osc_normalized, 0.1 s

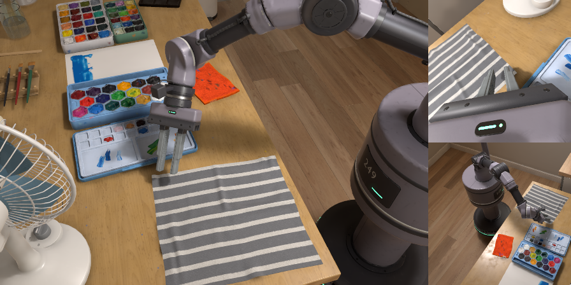R 662 -115 798, 34 57 -75, 84 -55 -4, 24. Camera 704 442 1480, -18 -65 -74, -96 27 0

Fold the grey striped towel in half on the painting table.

[-0.001, -0.010, -0.004, 0.006, -0.015, 0.019, 0.57]
